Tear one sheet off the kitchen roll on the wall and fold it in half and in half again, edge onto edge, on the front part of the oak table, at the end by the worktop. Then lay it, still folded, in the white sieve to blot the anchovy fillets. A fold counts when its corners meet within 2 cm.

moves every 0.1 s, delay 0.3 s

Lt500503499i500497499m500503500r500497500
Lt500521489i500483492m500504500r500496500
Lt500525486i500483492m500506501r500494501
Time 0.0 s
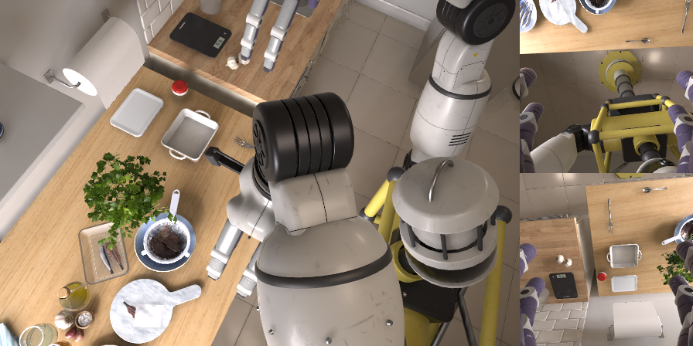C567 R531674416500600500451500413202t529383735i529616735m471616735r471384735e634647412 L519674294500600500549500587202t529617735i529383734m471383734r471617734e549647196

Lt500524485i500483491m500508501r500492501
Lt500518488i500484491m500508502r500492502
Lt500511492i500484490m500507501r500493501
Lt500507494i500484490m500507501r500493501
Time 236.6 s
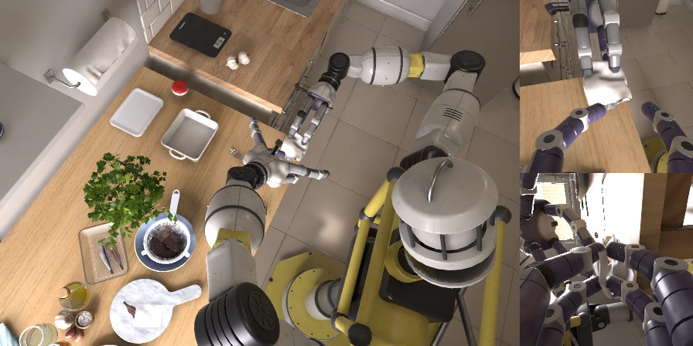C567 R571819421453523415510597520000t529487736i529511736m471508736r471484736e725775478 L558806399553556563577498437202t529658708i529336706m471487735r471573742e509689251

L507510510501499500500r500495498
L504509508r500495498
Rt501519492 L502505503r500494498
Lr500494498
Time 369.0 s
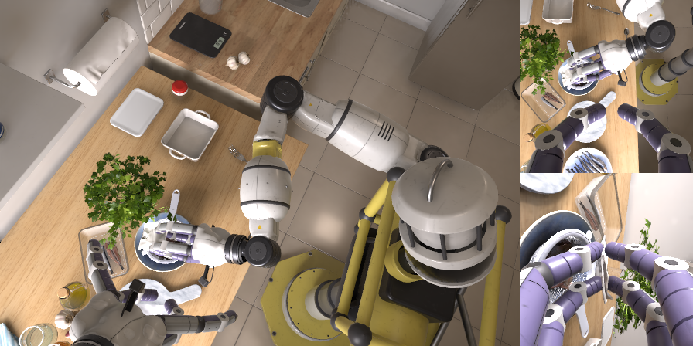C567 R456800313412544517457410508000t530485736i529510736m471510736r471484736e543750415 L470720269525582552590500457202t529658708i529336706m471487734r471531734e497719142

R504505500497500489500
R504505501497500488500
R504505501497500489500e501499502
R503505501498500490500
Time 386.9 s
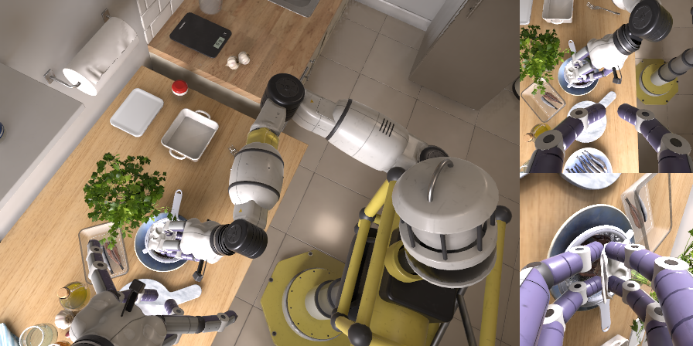C567 R462807313435575512426434514000t530485736i529510736m471509736r471484736e544752418 L470720269525582552590500457202t529658708i529336706m471487734r471531734e497719142

R499499500499500496500
R500499500499500496500
R499499500499500496500
R499499500499500496500
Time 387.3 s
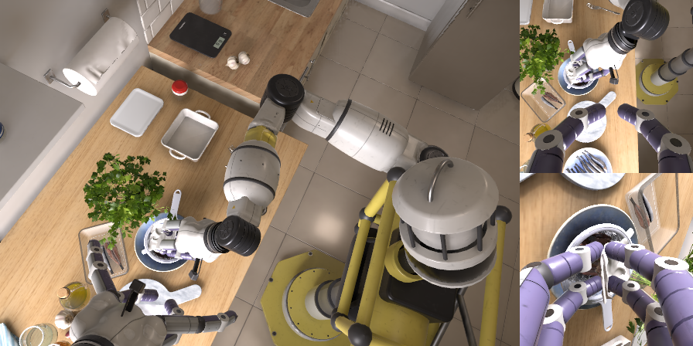C567 R462807313441580511422440514000t530485736i529510736m471509736r471484736e544752417 L470720269525582552590500457202t529658708i529336706m471487734r471531734e497719142

R499498500499500496500
hold
hold
hold
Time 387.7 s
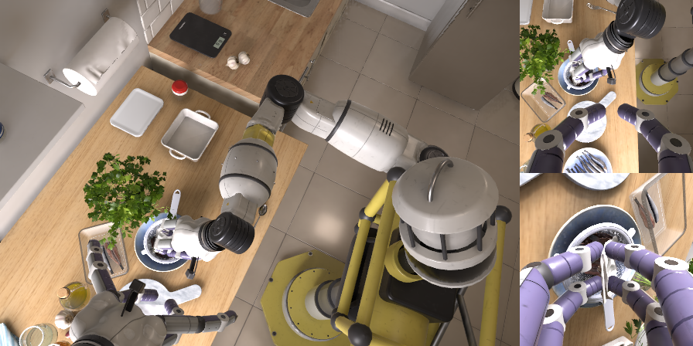C567 R462807313446584510418445515000t530485736i529510735m471509736r471484736e543752416 L470720269525582552590500457202t529658708i529336706m471487734r471531734e497719142

hold
hold
hold
hold
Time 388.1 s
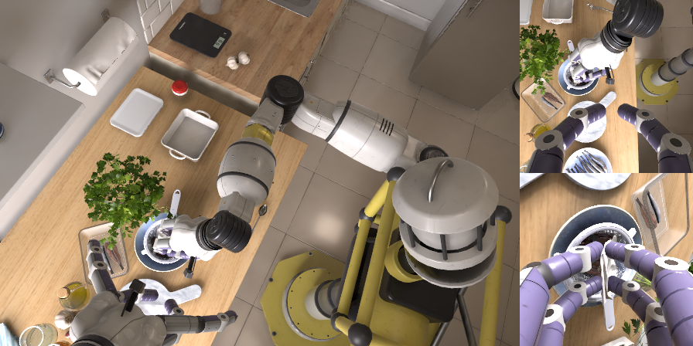C567 R462806313448585510417447515000t530485736i529510735m471509736r471484736e543752416 L470720269525582552590500457202t529658708i529336706m471487734r471531734e497719142

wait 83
R500499500500500499500t500512494i500484493m500485493r500516493
R500498500t500503496i500496496m500497496r500506496
R500497500499500499500t500491498i500513498m500513498r500492498
R500497500499500499500t500485499i500521499m500521499r500485499
R500497501500500499500t500485501i500520501m500520501r500484501
R500498500500500499500t500493500m500511501r500491501
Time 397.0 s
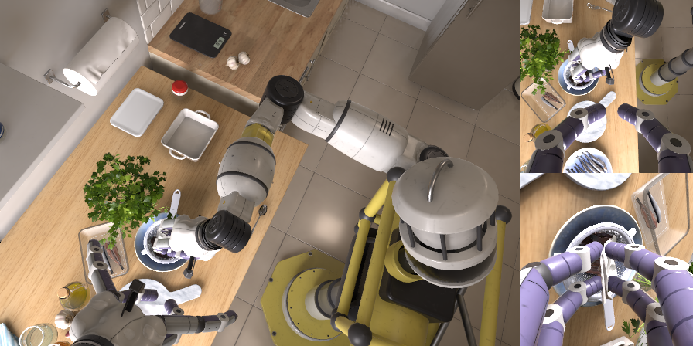C567 R462806313448585510416447515000t530484736i529510735m471509736r471484736e543751416 L470720269525582552590500457202t529658708i529336706m471487734r471531734e497719142

R500498500500500499500t500499500i500503501
R501497500500500498500
R501497500
R501497499
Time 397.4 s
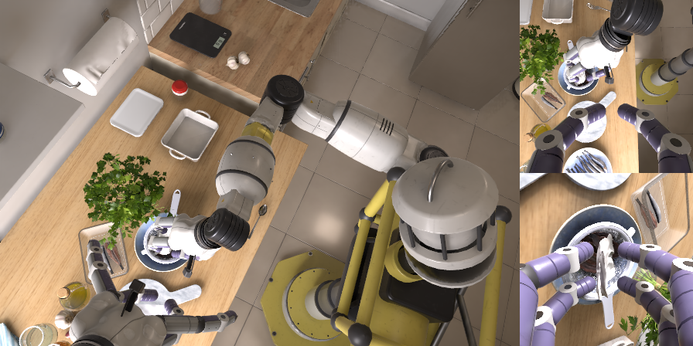C567 R462805313450586509416449515034t530469735i529530734m471529734r471470734e543751416 L470720269525582552590500457202t529658708i529336706m471487734r471531734e497719142

R506497498
R513495497e501493500
R518493495500500501500
R521491495500501502500
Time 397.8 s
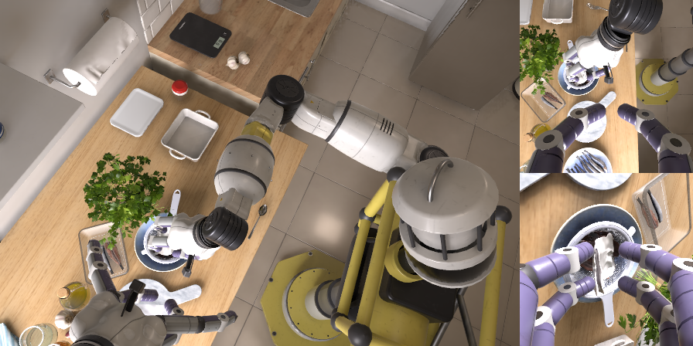C567 R462804313451587509414451515036t530469734i529531735m471531734r471469734e543750415 L470720269525582552590500457202t529658708i529336706m471487734r471531734e497719142

R522490495501500503500
R521489495502500504500
R520488495502500505500
R519488495502501505500
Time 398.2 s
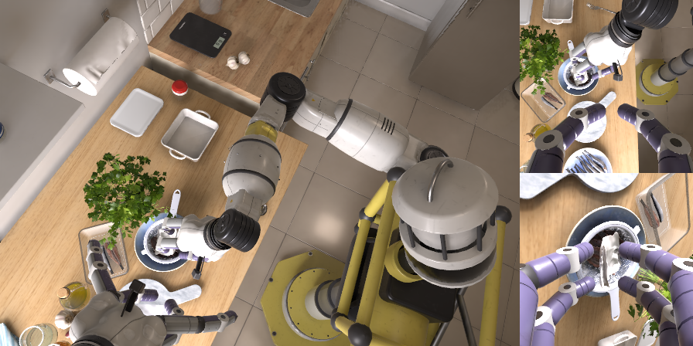C567 R469801312449586509416449516036t530469734i529531735m471531734r471469734e544748416 L470720269525582552590500457202t529658708i529336706m471487734r471531734e497719142

R516490496501501504500
R512492497501500503500e501490498
R506496499
hold
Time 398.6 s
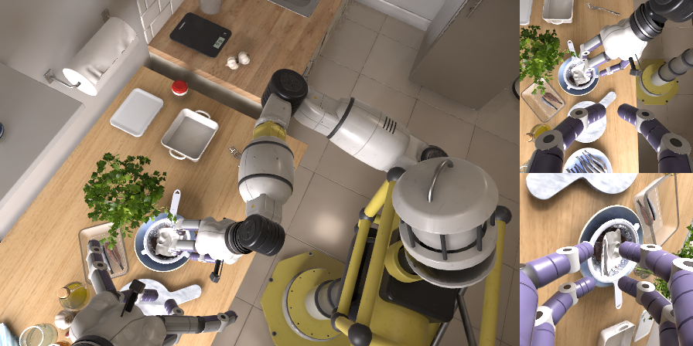C567 R478795310442581510421441515036t530469734i529531735m471531734r471469734e544745416 L470720269525582552590500457202t529658708i529336706m471487734r471531734e497719142

hold
hold
R506497507500498498500t500494500i500506500m500506500r500494500
R512493516500494497500t500483500i500517500m500517500r500483500
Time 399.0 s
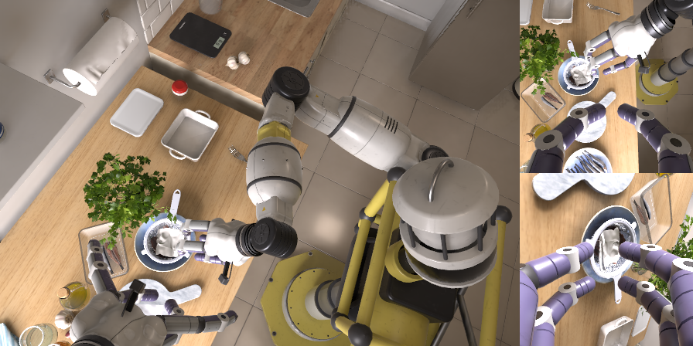C567 R481793309439579511423438514036t530469734i529531735m471531734r471469734e545742416 L470720269525582552590500457202t529658708i529336706m471487734r471531734e497719142

R518488527500490494500
R524485534499487491500
R528483538499486490500
R530483542500486489500e532502547
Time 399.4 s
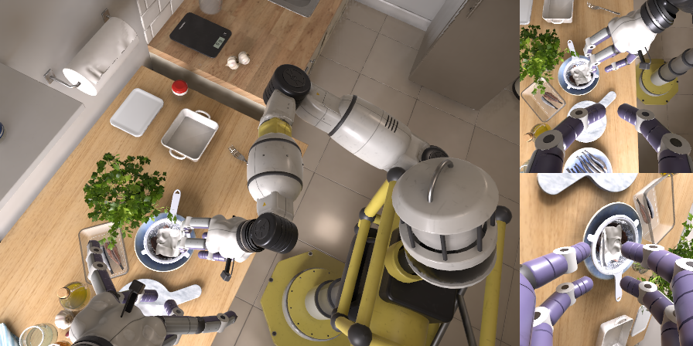C567 R483792312441580509421440511050t530461734i529538735m471538735r471462735e547742420 L470720269525582552590500457202t529658708i529336706m471487734r471531734e497719142

R529486544501485488500e534501545
R527491544501485488500
R524500546503486488500
R522507546504486488500
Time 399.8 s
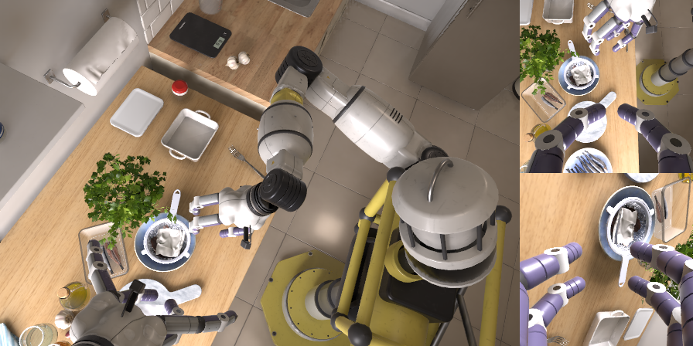C567 R493786325449586499414449496069t530453734i529548735m471548734r471452734e558743441 L470720269524582552590500457202t529658708i529336706m471487734r471531734e497719141

R521510547505486489500
R521511548506486489500e530500526
R521512548506486489500e534488525
R521511547506486489500e530495522
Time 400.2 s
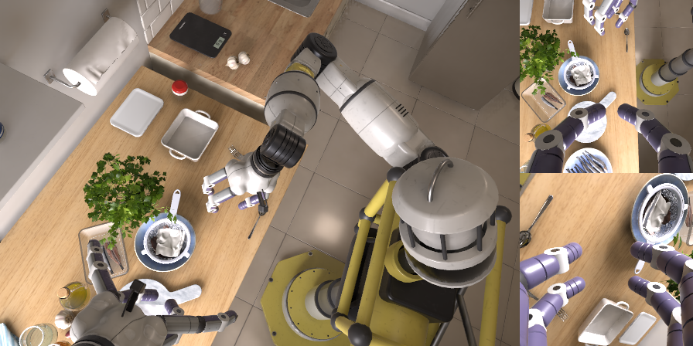C567 R505784344463593492411463474069t530453734i529548735m471548734r471452734e572748458 L470720269524582552590500457202t529658708i529336706m471487734r471531734e497719141

R521511546506486489500e527495518
R520512547506486489500e528489516
R520513546506486489500e529484515
R520516542505487490500e527487513
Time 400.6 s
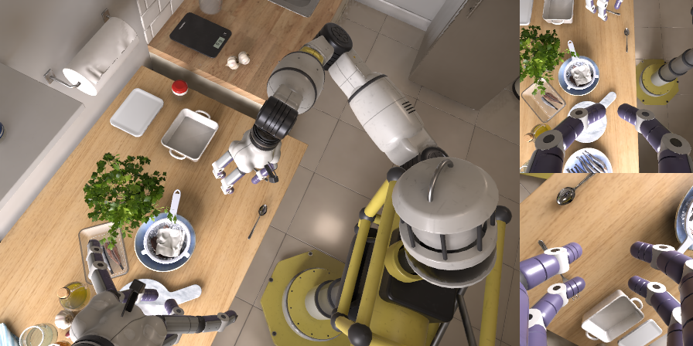C567 R515789367480598492416479450069t530453734i529548735m471548734r471452734e586748470 L470720269525582552590500457202t529658708i529336706m471487734r471531734e497719142

R516525534505490493500e520501511
R510533524504493496500e512513508
R506538514503496497500e507516506
R503536507502498499500
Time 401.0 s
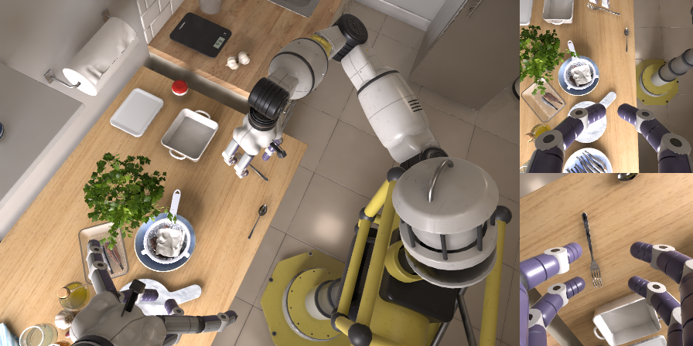C567 R524796387496600496428495431069t530453734i529548735m471548734r471452734e599744478 L470720269525582552590500457202t529658708i529336706m471487734r471531734e497719141

R502529504501499500500
R502521502
R501511501
hold
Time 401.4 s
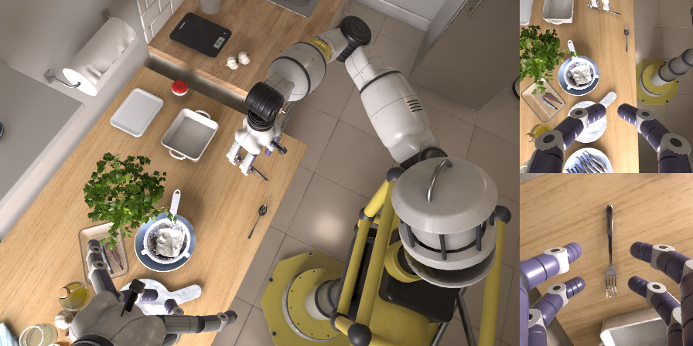C567 R527811395500600499433500426069t530453734i529548735m471548734r471452734e604751482 L470720269525582552590500457202t529658708i529336706m471487734r471531734e497719142

hold
hold
R501505501500499500500
R503509501
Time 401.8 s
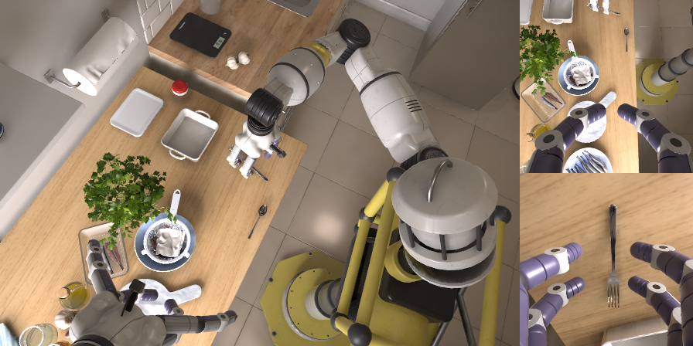C567 R528817395500600500433500425069t530453734i529548735m471548734r471452734e604754482 L470720269525582552590500457202t529658708i529336706m471487734r471531734e497719142

R503511501500499500500
R503510501
R503510501
R504509502500499500500
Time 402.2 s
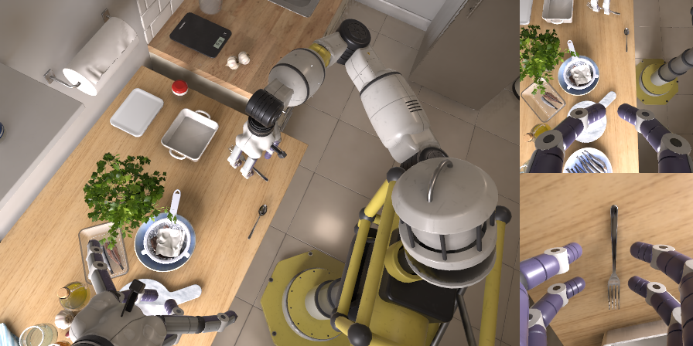C567 R528819396500600500434500425069t530453734i529548735m471548734r471452734e605755483 L470720269525582552590500457202t529658708i529336706m471487734r471531734e497719142

R504505507500497500500
R504501512500495500500
R505500515500494500500
R506500517500494500500
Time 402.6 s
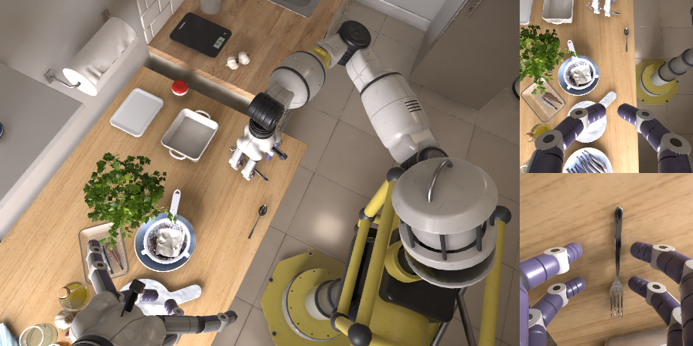C567 R529823396500600500435500424069t530453734i529548735m471548734r471452734e606757484 L470720269525582552590500457202t529658708i529336706m471487734r471531734e497719142

R507500518500494500500e517499506
R507500518500494500500e516498505
R506500517501494500500
R506501517501494500500
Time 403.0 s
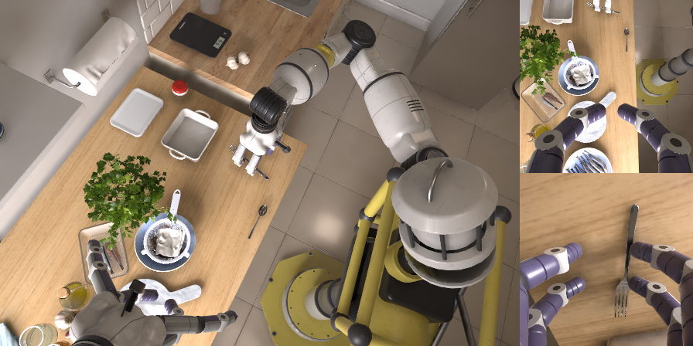C567 R531823402500600500442500419070t530453734i529548735m471548734r471452734e612758486 L470720269525582552590500457202t529658708i529336706m471487734r471531734e497719142

R506500518501493499500
R506500518500494499500
R505500515500495500500
R504499511501496500500
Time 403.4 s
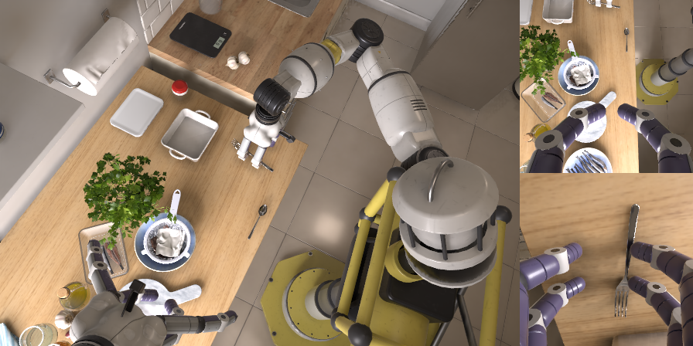C567 R534823409500600500449499414070t530453734i529548735m471548734r471452734e620758489 L470720269525582552590500457202t529658708i529336706m471487734r471531734e497719141

R501493503501498500500
R497485495501499500500
R496473492
R498463494e488481495
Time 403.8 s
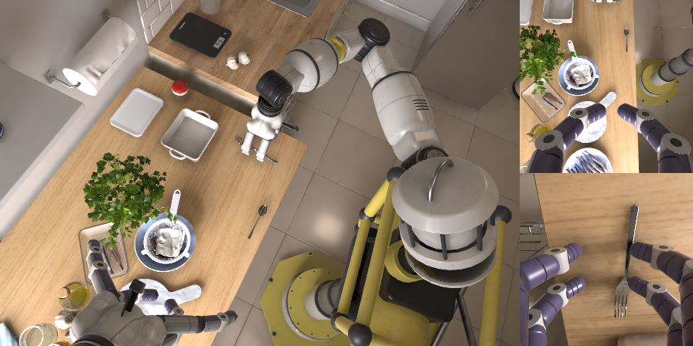C567 R536823417500600499458499409070t530453734i529548735m471548734r471452734e626759491 L470720269525582552590500457202t529658708i529336706m471487734r471531734e497719142

R501456496e492479496
R505451498e495478496
R514453498e502480498
R523456498e510479500
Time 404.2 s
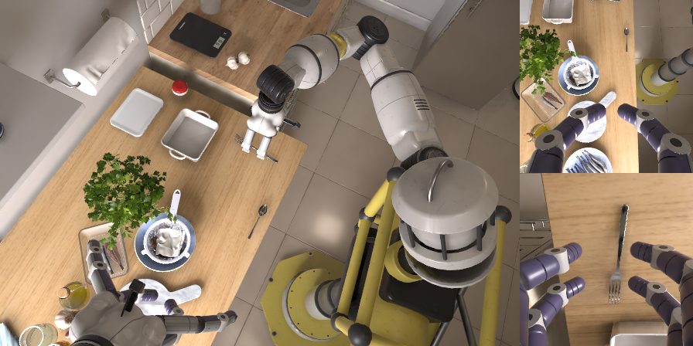C567 R535812414500600500459500409070t530453734i529548735m471548734r471452734e622755490 L470720269525582552590500457202t529658708i529336706m471487734r471531734e497719142

R527460499e517473500
R525466499e521467499
R519474500e518471498
R512482500e510482498
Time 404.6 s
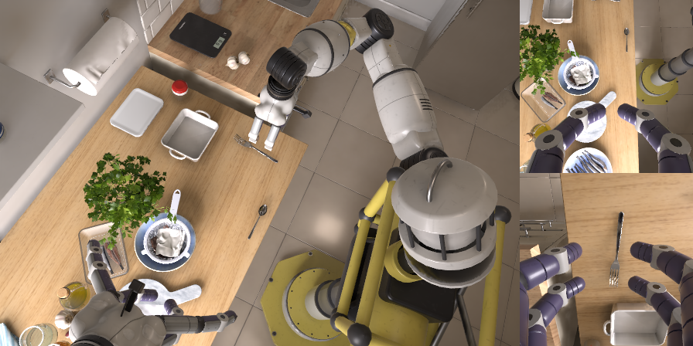C567 R541792414499600500459500409070t530453734i529548735m471548734r471452734e624745489 L469720269525582552590500457202t529658708i529336706m471487734r471531734e497719142

R506493500
R502498500
hold
R500500500
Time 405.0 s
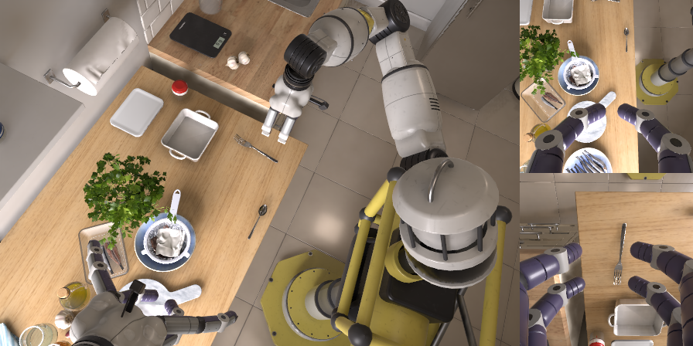C567 R549781414499600500459500409070t530453734i529548735m471548734r471452734e632735489 L470720269525582552590500457202t529658708i529336706m471487734r471531734e497719142

hold
hold
hold
hold
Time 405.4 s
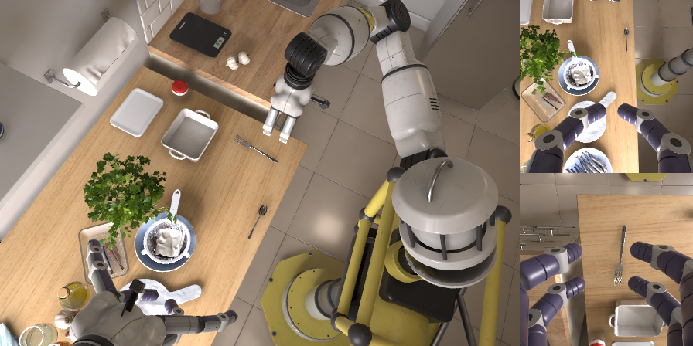C567 R550779413500600500459500409070t530453734i529548735m471548734r471452734e632734489 L470720269525582552590500457202t529658708i529336706m471487734r471531734e497719142

hold
hold
hold
hold
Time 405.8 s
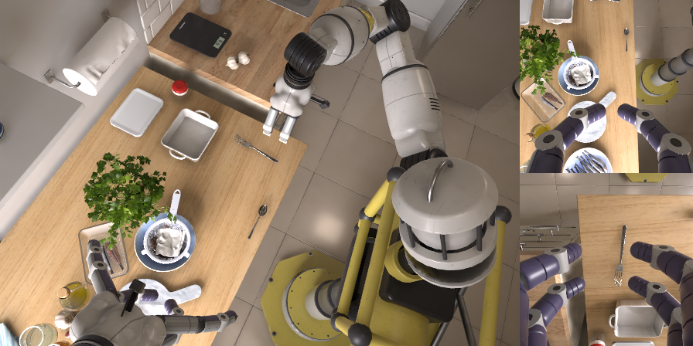C567 R550780414500600500459500409070t530453734i529548735m471548734r471452734e632734489 L470720269525582552590500457202t529658708i529336706m471487734r471531734e497719142

hold
hold
hold
hold
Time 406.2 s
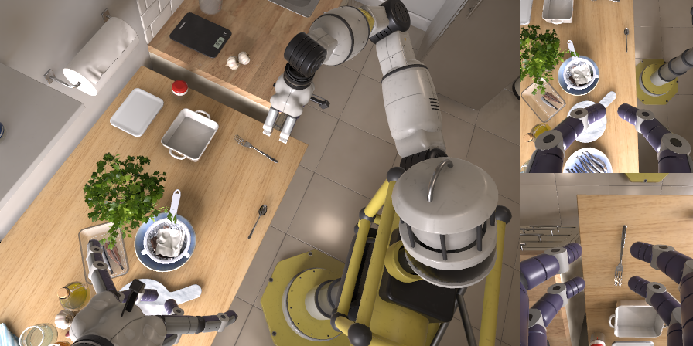C567 R550780414500600500459500409070t530453734i529548735m471548734r471452734e632734489 L470720269525582552590500457202t529658708i529336706m471487734r471531734e497719142

done
